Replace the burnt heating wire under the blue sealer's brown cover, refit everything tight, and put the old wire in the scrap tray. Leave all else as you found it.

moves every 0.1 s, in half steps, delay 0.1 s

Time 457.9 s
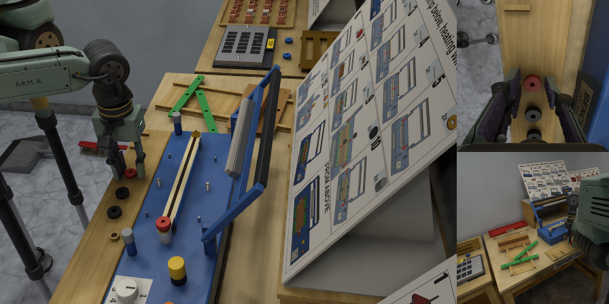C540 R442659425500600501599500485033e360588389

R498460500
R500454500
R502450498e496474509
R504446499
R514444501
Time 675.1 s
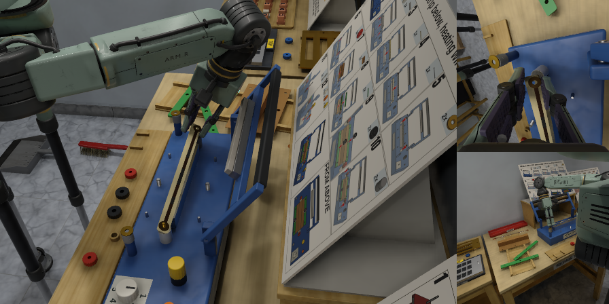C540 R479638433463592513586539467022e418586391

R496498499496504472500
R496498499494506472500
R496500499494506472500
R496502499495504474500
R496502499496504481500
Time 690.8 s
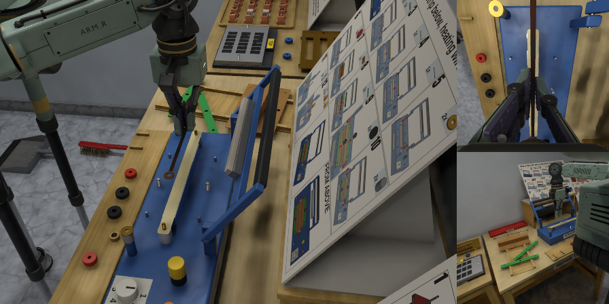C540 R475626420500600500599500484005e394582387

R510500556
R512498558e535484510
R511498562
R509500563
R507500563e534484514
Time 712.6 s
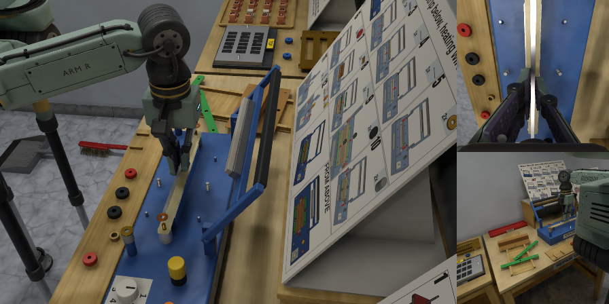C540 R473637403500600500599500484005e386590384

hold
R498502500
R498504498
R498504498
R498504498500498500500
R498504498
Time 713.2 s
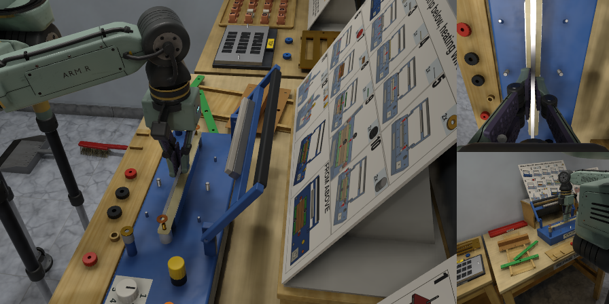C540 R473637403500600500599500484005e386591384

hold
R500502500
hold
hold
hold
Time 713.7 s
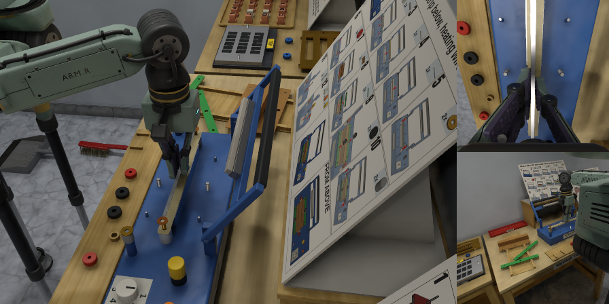C540 R472638403500600500599500485005e385591384

R502500500
R502502500
R500504500
R500504500
hold
hold
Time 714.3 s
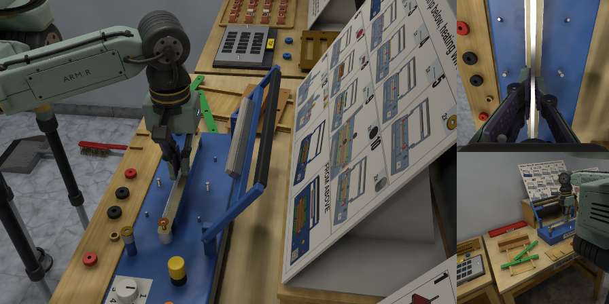C540 R473639403500600500599500485005e386592384

hold
R500500500
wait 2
R500502500
hold
R500504500
hold
R502504502
R502504502
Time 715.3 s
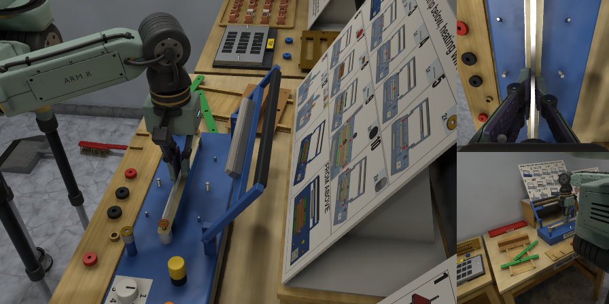C540 R473639403500600500599500485005e386592384

R502504500
R502504500
R500504500
R500504500
R500498500500500500500
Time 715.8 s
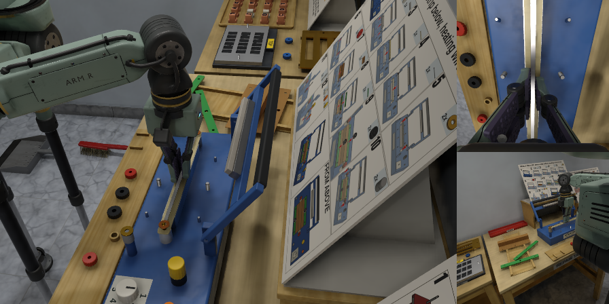C540 R473640403500600499599500485005e386593384

hold
hold
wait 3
R500502500
R500504500
R500504500
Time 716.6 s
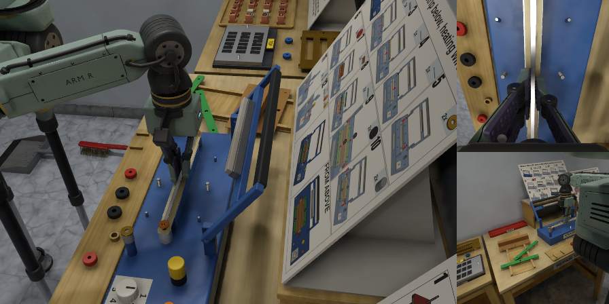C540 R473640403500600499599500485005e386593384

hold
R500502500
hold
hold
hold
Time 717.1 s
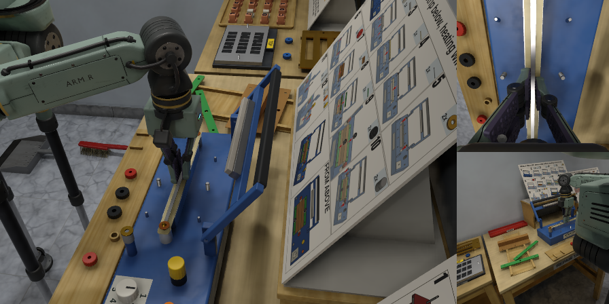C540 R473641403500600499599500485005e386593384

R500502500500500500514
R500502500500500500510
hold
R500502500
hold
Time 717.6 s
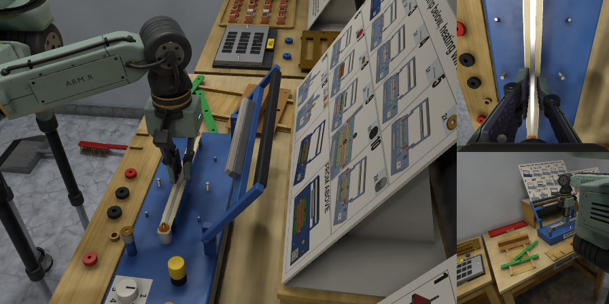C540 R473641403500600499599500485014e386593384

hold
hold
hold
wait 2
R500488498
R500474498500500500515
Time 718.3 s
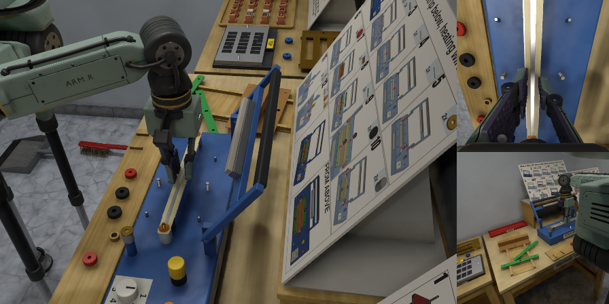C540 R473641403499600500599500485016e386593384

R500462502
R498458508e503474507
R498462520
R497472532
R494486544
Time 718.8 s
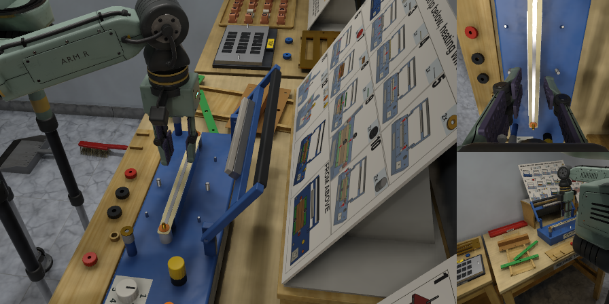C540 R473631406500600499599500485031e387588385

R493496552
R491500558e507488504
R491498559
R491498558
R492500556e511488505
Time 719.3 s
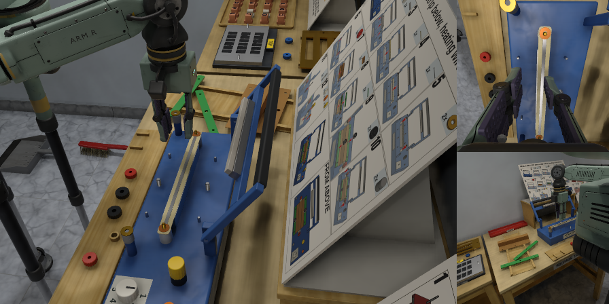C540 R470629420500600499599500485031e389585386

R489500557
R489498561
R491500558e517486506
R493502552
R494502548502500500500
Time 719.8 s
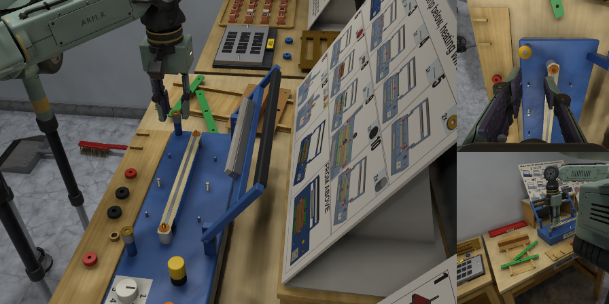C540 R468629436500600499599500485031e393581387

R495502542
R496510530e512494503
R497516516
R498512508
R502506502
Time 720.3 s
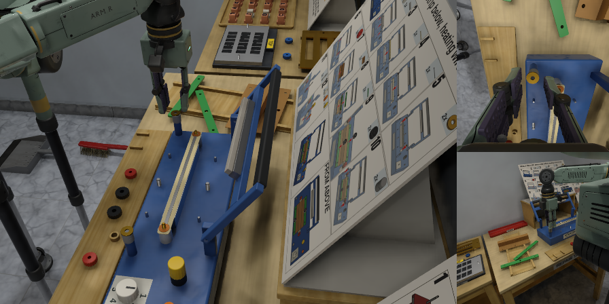C540 R467632444500600500599500485031e397579388

hold
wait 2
R500502500
R500504500
R500506500
R500508498
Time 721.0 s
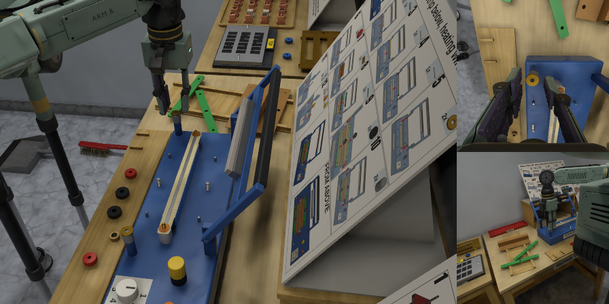C540 R467633445500600500599500485031e397580388

R500508500
R500508500
R500508500
R498508500
hold
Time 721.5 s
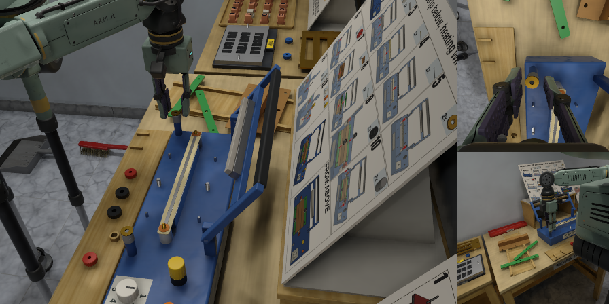C540 R467635444500600500599500485031e397581388

hold
hold
R500500500500500500483
hold
hold
hold
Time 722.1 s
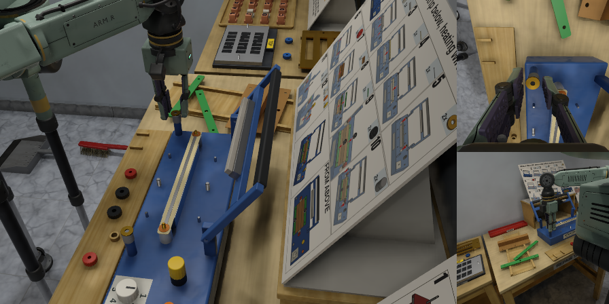C540 R467635444500600500599500485023e397582387

hold
hold
R500500502500500500496
hold
hold
R498500500
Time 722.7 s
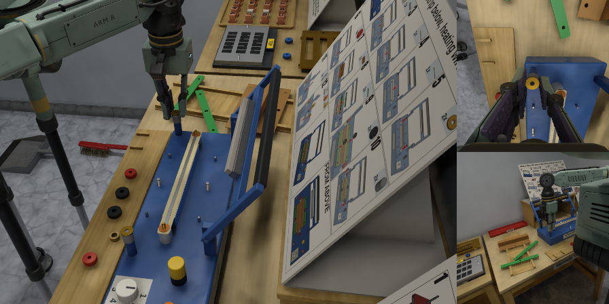C540 R467635445500600500599500485017e397582387

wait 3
R500496500
R500494500
R498494500
R500494500
R500494500
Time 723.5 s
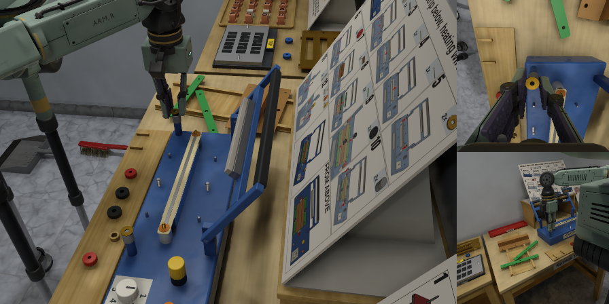C540 R467634445500600500599500485017e397581387

R500494500
hold
R500496500
R500498500
hold
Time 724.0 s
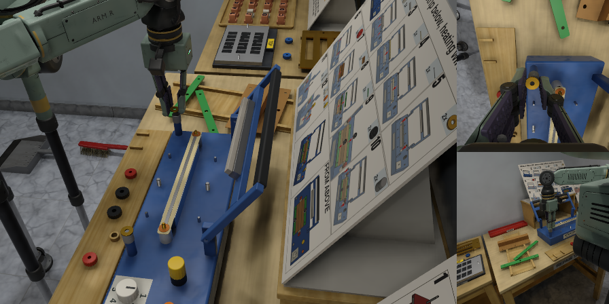C540 R467633445500600500599500485017e397581388

hold
R503500497e498494502
R508502492
R510500490
R510498490
R511498488
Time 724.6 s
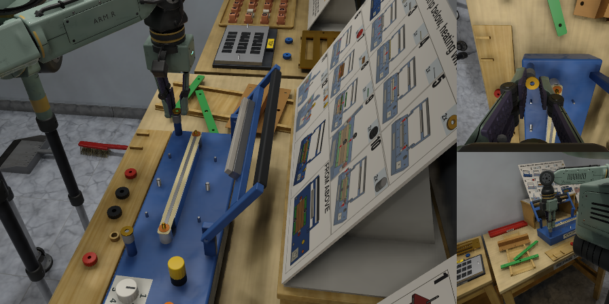C540 R468633443500600500599500485017e397581388

R513500488
R516500485
R516500483
R516500485
R518500485
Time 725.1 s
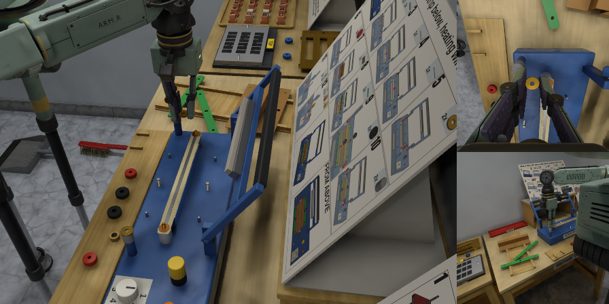C540 R472633439500600500599500485017e399582387

R515500487
R514500485e502496502
R514500485
R515500487
R512506490
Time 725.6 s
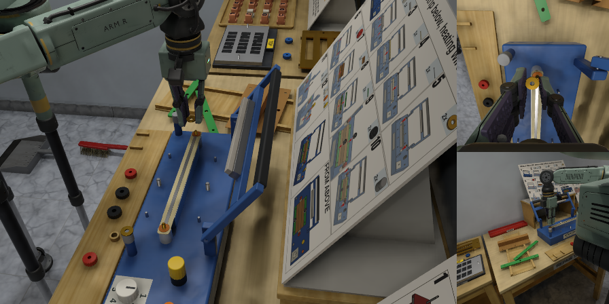C540 R476633435500600500599500485017e400582388

R510512494
R505514495
R502514498
R500512498
R500510498
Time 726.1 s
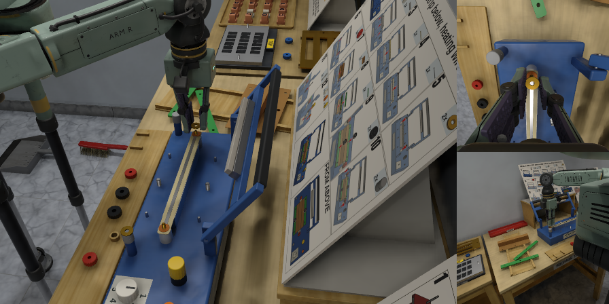C540 R478636434500600500599500485017e401584387

R500506500
hold
R500500500
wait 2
R500502500
R498504502
R498504502
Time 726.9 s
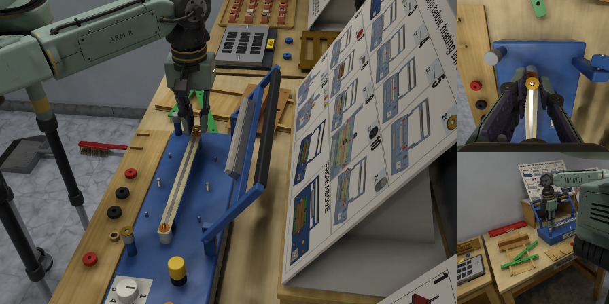C540 R478637433500600500599500485017e401585387

R498504500
hold
hold
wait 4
R498502500
R498504500
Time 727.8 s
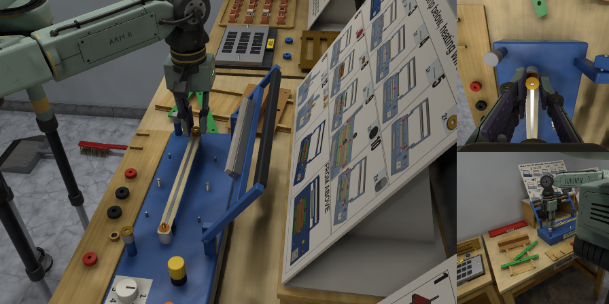C540 R478638433500600500599500485017e401585387

R500506502
R500504502
R500504500
R500504500
R500504500
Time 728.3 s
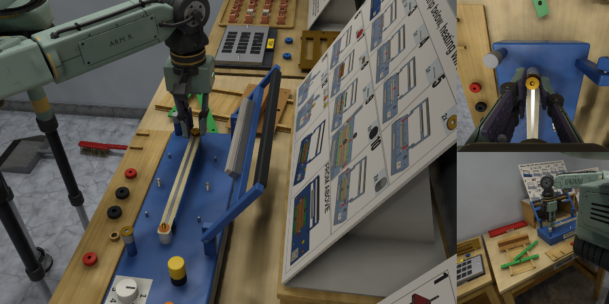C540 R478639434500600500599500485017e401586386

R500504500
hold
hold
hold
R500500500500500500514
hold
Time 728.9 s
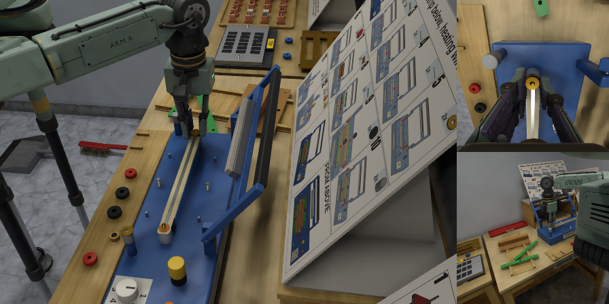C540 R478640434500600500599500485017e401586386

hold
hold
hold
hold
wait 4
R498484500e495486503
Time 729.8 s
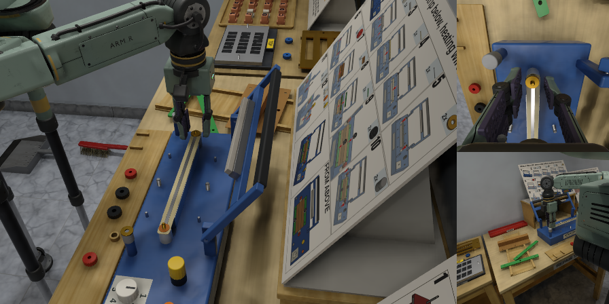C540 R478640434500600500599500485031e401586386

R496468499
R497458497
R496458491
R491470476
R486482460e470498497
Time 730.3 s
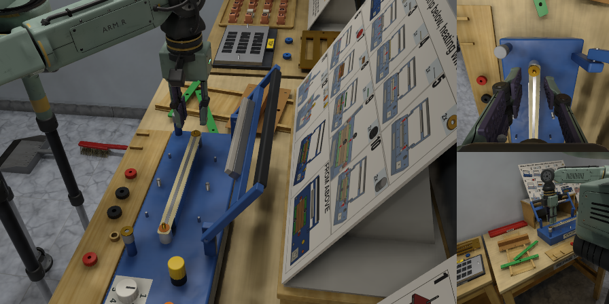C540 R476631432500600500599500485031e400582387

R485492448
R482498443
R481500438e458514495
R478500434
R478500432e460512497
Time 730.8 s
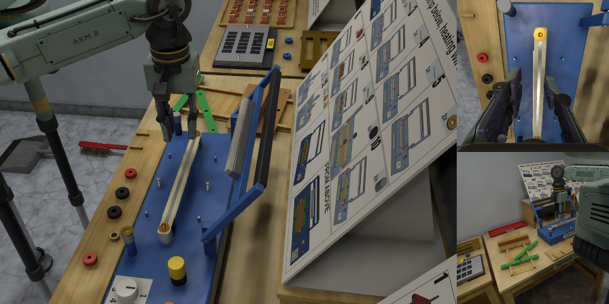C540 R472630417500600500599500485031e390585386

R480500432
R481500430e466510497
R481500430500500500500
R481500430
R480500432e472504504
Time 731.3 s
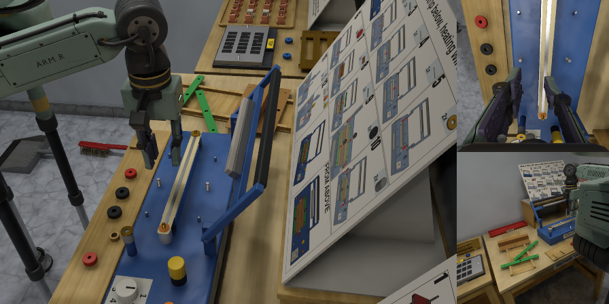C540 R466629398500600501599500485031e380589385

R479498436e471476512
R479498438e473474512
R480500440
R478502440e483504502
R480500442
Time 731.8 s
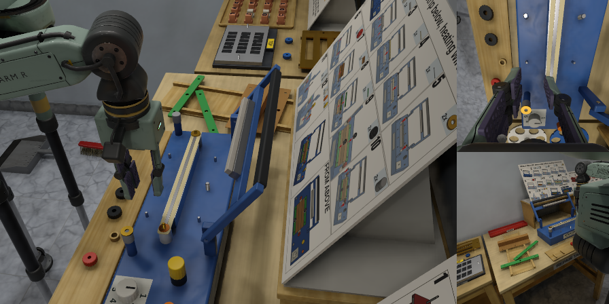C540 R460629380500600501599500485031e373587387

R481500447
R484500453
R485500458e492500500
R488510469
R492518482
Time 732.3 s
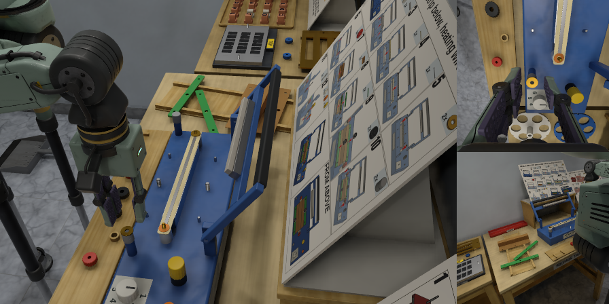C540 R456629367500600501599500485031e370589387

R498516491
hold
hold
hold
R500500500
R500504500
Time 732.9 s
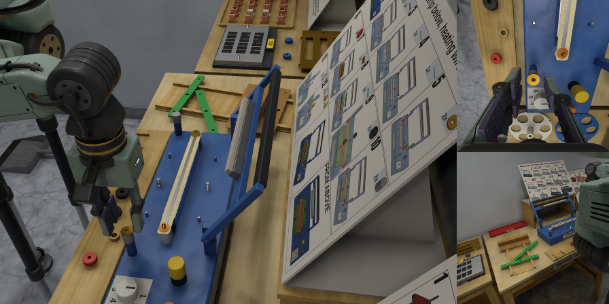C540 R455632365500600500599500485031e369590386

R500506500
R500508500
R500508500
R500508500
R500508500
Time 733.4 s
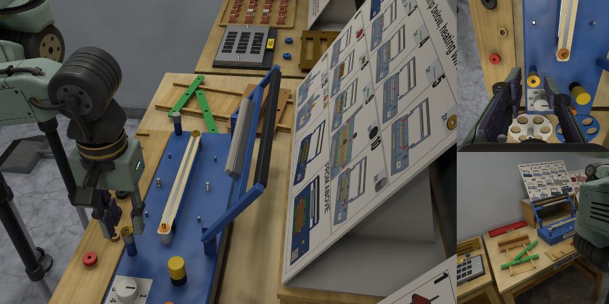C540 R455634365500600500599500485031e369591386

R502508498
hold
R500502500
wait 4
R498502500500500500482
hold
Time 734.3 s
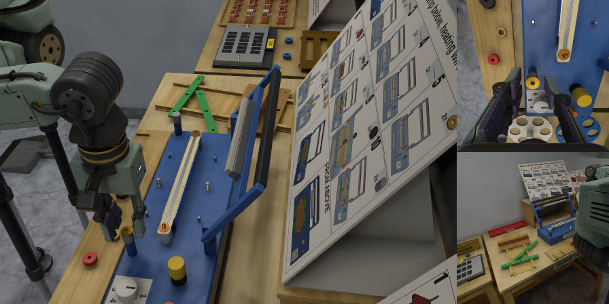C540 R455635365500600500599500485031e369592386

R500500500
hold
hold
hold
hold
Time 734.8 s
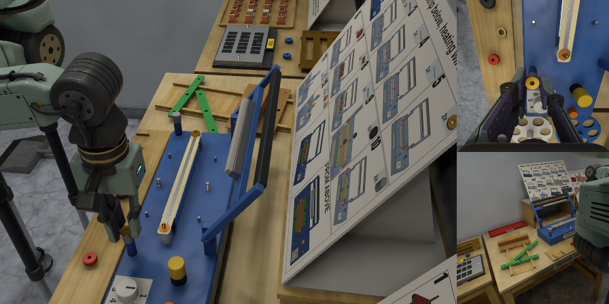C540 R455635365500600500599500485018e369592386

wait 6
R500498500
R500496500
R500494502
R500494502
R500494500
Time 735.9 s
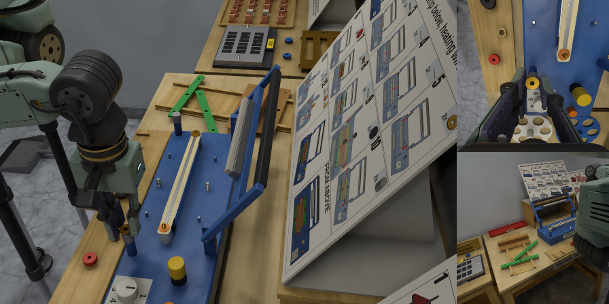C540 R455634365500600500599500485017e369592386

R500494498
R502496500
R502498500
hold
hold
R503498503e503492503
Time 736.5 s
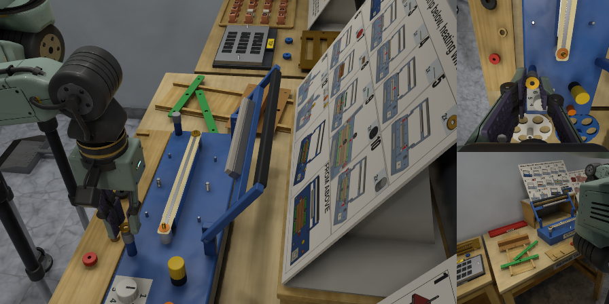C540 R455633365500600500599500485017e369591386

R509498504
R513498505
R515498507
R517500508
R517500508
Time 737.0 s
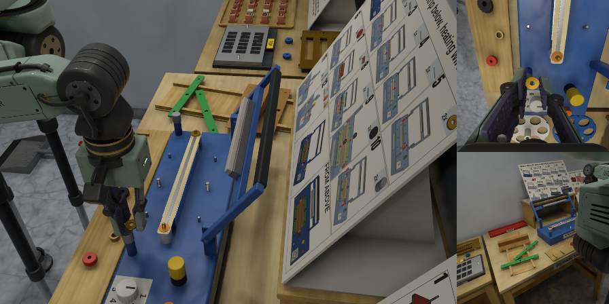C540 R458633366500600500599500485017e372590386

R518500510
R520500511
R520502511
R518502510
R518502510e515492499
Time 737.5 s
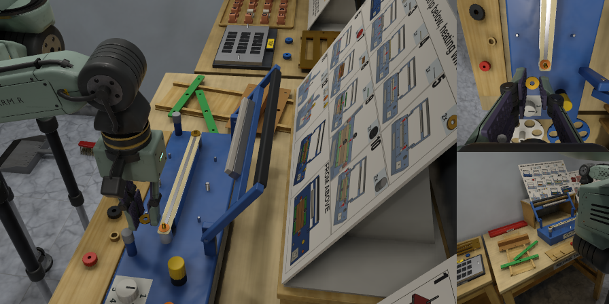C540 R463633369500600500599500485017e376590385

R518500510
R516504510
R515510507
R511512505
R506514501
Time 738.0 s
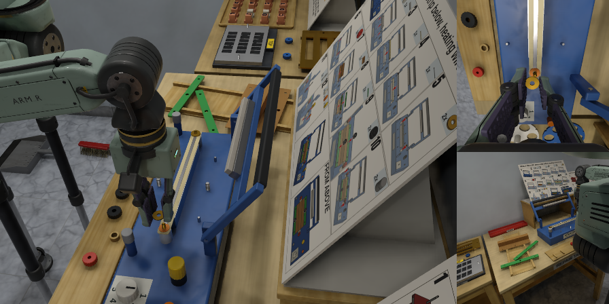C540 R468634372500600500599500485017e380590385

R500514500
R498510500
R498506500
R500502500
hold
